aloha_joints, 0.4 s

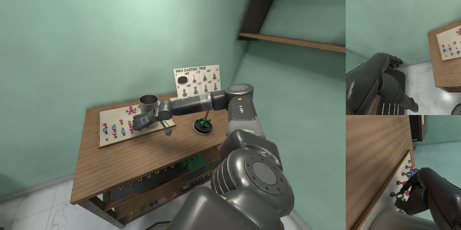R joints 100 74 -116 110 76 -18 -44, 522 -310 43, 61 -17 -77, 27 96 0, 7, tips 15 30 124, 15 62 125, 7 44 72, -10 40 64, -21 39 58. L joints 139 20 -67 88 97 -116 71, 367 50 510, 0 1 -100, -100 0 0, 96, tips 15 12 123, 21 -106 124, 4 -106 125, -13 -107 122, -28 -104 102. Torso joints 251. Head -49 37. Camera 96 -68 531, 48 -60 -64, -75 -66 6
[2.428, 0.344, -1.161, 1.534, 1.689, -2.028, 1.239, 1.00, 0.015, 0.012, 0.123, 0.021, -0.106, 0.124, 0.004, -0.106, 0.125, -0.013, -0.107, 0.122, -0.028, -0.104, 0.102, 1.748, 1.292, -2.027, 1.926, 1.321, -0.314, -0.772, 0.08, 0.015, 0.030, 0.124, 0.015, 0.062, 0.125, 0.007, 0.044, 0.072, -0.010, 0.040, 0.064, -0.021, 0.039, 0.058, 0.251, -0.854, 0.639]

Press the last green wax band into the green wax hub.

[2.428, 0.344, -1.161, 1.534, 1.689, -2.028, 1.239, 1.00, 0.015, 0.012, 0.123, 0.021, -0.106, 0.124, 0.004, -0.106, 0.125, -0.013, -0.107, 0.122, -0.028, -0.104, 0.102, 1.802, 1.315, -1.996, 1.953, 1.398, -0.388, -0.819, 0.00, 0.016, 0.035, 0.123, 0.016, 0.057, 0.124, 0.007, 0.044, 0.068, -0.010, 0.041, 0.060, -0.021, 0.039, 0.055, 0.251, -0.853, 0.639]
